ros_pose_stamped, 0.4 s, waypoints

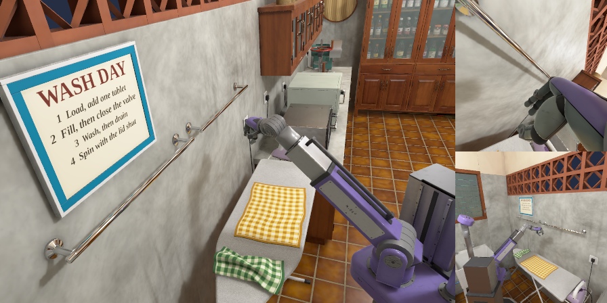R 320 -581 1300, 0 -50 -87, -1 -87 50, 27, tips 15 14 122, 23 61 123, 6 51 123, -8 31 79, -18 32 71. Camera 845 493 1879, -32 -82 -48, -91 41 -9
pose: {position: {x: 0.3202, y: -0.5810, z: 1.3004}, orientation: {x: 0.966, y: -0.004, z: 0.001, w: 0.260}}
gripper: {position: 0.0273}
thumb: {thumb_x: 0.0149, thumb_y: 0.0140, thumb_z: 0.1224}
index: {index_x: 0.0234, index_y: 0.0610, index_z: 0.1226}
middle: {middle_x: 0.0065, middle_y: 0.0515, middle_z: 0.1230}
ring: {ring_x: -0.0083, ring_y: 0.0313, ring_z: 0.0786}
little: {little_x: -0.0184, little_y: 0.0319, little_z: 0.0706}

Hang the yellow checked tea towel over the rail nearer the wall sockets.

pose: {position: {x: 0.3202, y: -0.5810, z: 1.3003}, orientation: {x: 0.966, y: -0.004, z: 0.001, w: 0.260}}
gripper: {position: 0.0141}
thumb: {thumb_x: 0.0151, thumb_y: 0.0265, thumb_z: 0.1224}
index: {index_x: 0.0234, index_y: 0.0583, index_z: 0.1222}
middle: {middle_x: 0.0059, middle_y: 0.0507, middle_z: 0.1223}
ring: {ring_x: -0.0084, ring_y: 0.0320, ring_z: 0.0781}
little: {little_x: -0.0175, little_y: 0.0321, little_z: 0.0700}
